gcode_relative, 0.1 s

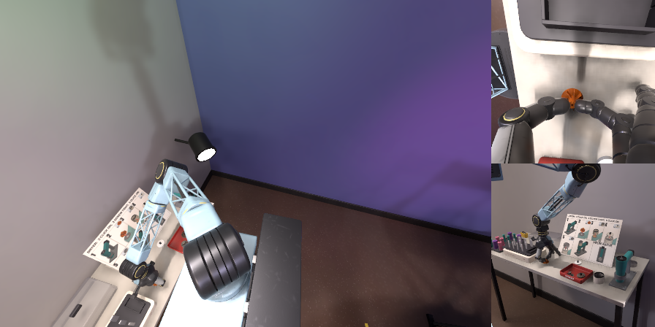R 506 17 19, 0 0 -100, 100 -7 0, 6, tips 0 -17 157, 30 113 166, 0 12 159, -30 112 168. Camera -43 125 1234, 15 -67 -73, -98 -21 0

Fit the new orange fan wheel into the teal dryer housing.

G91 G1 X-0.1 Y0.1 Z10.6 A0.0 B0.0 C0.0 S0.0
M100 (index) 0.0 -2.5 1.4
